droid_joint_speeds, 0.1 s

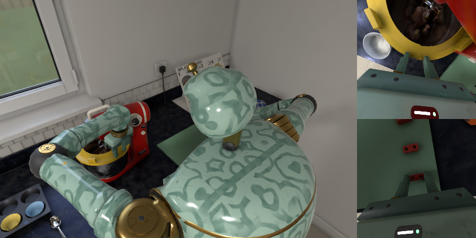R joints 42 81 -75 108 63 -46 -125, 398 -442 29, 41 0 -91, 2 -100 0, 38. L joints 97 23 -101 92 112 -96 116, 500 91 195, 17 5 -98, 29 -96 0, 37. Torso joints 459. Base. Camera -191 335 899, 62 -50 -61, -63 -78 0

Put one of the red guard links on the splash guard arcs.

[-0.01, -0.02, -0.01, -0.04, 0.00, 0.02, -0.02, 1.00, 0.00, -0.01, 0.00, -0.01, 0.00, 0.00, 0.00, 0.60, 0.000, 0.000, 0.000, 0.00]
